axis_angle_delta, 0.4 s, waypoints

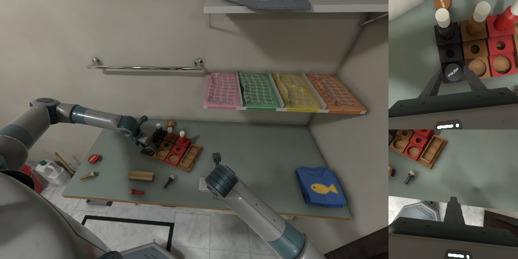R 487 -190 148, 34 16 -93, 42 -91 0, 0. L 580 273 44, 31 3 -95, 9 -100 0, 66. Base. Camera 155 -303 834, 60 37 -71, 51 -86 -3

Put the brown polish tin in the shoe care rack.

right position: 0.0 0.0 0.0
left position: 0.1 0.0 2.3
base: 0.0 0.0 0.0
